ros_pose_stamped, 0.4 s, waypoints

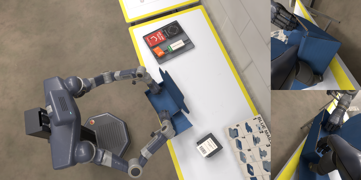R 593 -100 860, 24 3 -97, -12 99 0, 40, tips 15 23 124, 22 78 125, 4 78 125, -13 79 122, -28 80 109. L 617 135 814, 49 7 -87, -7 100 4, 8, tips 12 -15 126, 20 -38 108, 5 -38 102, -9 -33 105, -17 -32 90. Base. Camera 468 -375 2353, -1 34 -94, 96 -25 -10
right_pose: {position: {x: 0.5929, y: -0.1004, z: 0.8597}, orientation: {x: -0.058, y: 0.991, z: 0.006, w: 0.119}}
right_gripper: {position: 0.0402}
right_thumb: {thumb_x: 0.0149, thumb_y: 0.0225, thumb_z: 0.1243}
right_index: {index_x: 0.0222, index_y: 0.0780, index_z: 0.1253}
right_middle: {middle_x: 0.0043, middle_y: 0.0775, middle_z: 0.1252}
right_ring: {ring_x: -0.0126, ring_y: 0.0785, ring_z: 0.1221}
right_little: {little_x: -0.0279, little_y: 0.0801, little_z: 0.1089}
left_pose: {position: {x: 0.6166, y: 0.1347, z: 0.8143}, orientation: {x: -0.026, y: 0.967, z: 0.028, w: 0.254}}
left_gripper: {position: 0.0080}
left_thumb: {thumb_x: 0.0115, thumb_y: -0.0154, thumb_z: 0.1256}
left_index: {index_x: 0.0202, index_y: -0.0384, index_z: 0.1083}
left_middle: {middle_x: 0.0051, middle_y: -0.0384, middle_z: 0.1021}
left_ring: {ring_x: -0.0091, ring_y: -0.0331, ring_z: 0.1049}
left_little: {little_x: -0.0174, little_y: -0.0325, little_z: 0.0897}
base: {forward: 0.0000, left: 0.0000, turn_left: 0.000}

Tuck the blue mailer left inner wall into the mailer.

right_pose: {position: {x: 0.6127, y: -0.1030, z: 0.8600}, orientation: {x: -0.093, y: 0.988, z: 0.012, w: 0.123}}
right_gripper: {position: 0.0404}
right_thumb: {thumb_x: 0.0148, thumb_y: 0.0221, thumb_z: 0.1245}
right_index: {index_x: 0.0226, index_y: 0.0778, index_z: 0.1253}
right_middle: {middle_x: 0.0033, middle_y: 0.0783, middle_z: 0.1239}
right_ring: {ring_x: -0.0126, ring_y: 0.0783, ring_z: 0.1220}
right_little: {little_x: -0.0278, little_y: 0.0799, little_z: 0.1089}
left_pose: {position: {x: 0.6181, y: 0.1358, z: 0.8103}, orientation: {x: -0.031, y: 0.965, z: 0.034, w: 0.258}}
left_gripper: {position: 0.0000}
left_thumb: {thumb_x: 0.0092, thumb_y: -0.0291, thumb_z: 0.1243}
left_index: {index_x: 0.0202, index_y: -0.0322, index_z: 0.1027}
left_middle: {middle_x: 0.0050, middle_y: -0.0339, middle_z: 0.0970}
left_ring: {ring_x: -0.0083, ring_y: -0.0292, ring_z: 0.1008}
left_little: {little_x: -0.0171, little_y: -0.0311, little_z: 0.0884}
base: {forward: 0.0000, left: -0.0005, turn_left: -0.001}
